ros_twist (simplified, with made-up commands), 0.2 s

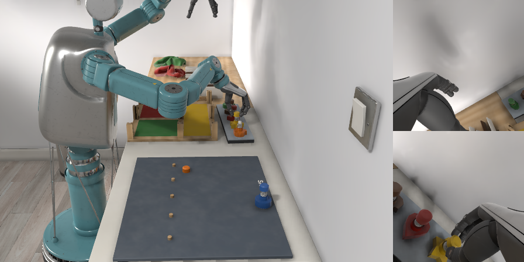R 618 -241 78, 3 -1 -100, 98 -19 3, 19, tips 15 30 124, 21 64 126, 4 63 125. L 561 81 413, 0 0 -100, -100 0 0, 96, tips 15 12 123, 21 -106 124, 4 -106 125. Base. Camera 103 -1614 652, 23 88 -41, 97 -25 0

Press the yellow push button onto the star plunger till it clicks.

right_twist: {linear: {x: 0.000, y: 0.000, z: 0.000}, angular: {x: 0.00, y: 0.00, z: 0.00}}
right_gripper: {position: 0.023}
right_thumb: {thumb_x: 0.001, thumb_y: -0.016, thumb_z: 0.002}
right_index: {index_x: 0.001, index_y: 0.018, index_z: 0.001}
right_middle: {middle_x: 0.000, middle_y: 0.016, middle_z: 0.001}
left_twist: {linear: {x: 0.000, y: 0.000, z: 0.000}, angular: {x: 0.00, y: 0.00, z: 0.00}}
left_gripper: {position: 0.096}
left_thumb: {thumb_x: 0.000, thumb_y: 0.000, thumb_z: 0.000}
left_index: {index_x: 0.000, index_y: 0.000, index_z: 0.000}
left_middle: {middle_x: 0.000, middle_y: 0.000, middle_z: 0.000}
cmd_vel: {linear: {x: 0.000, y: 0.000}, angular: {z: 0.00}}
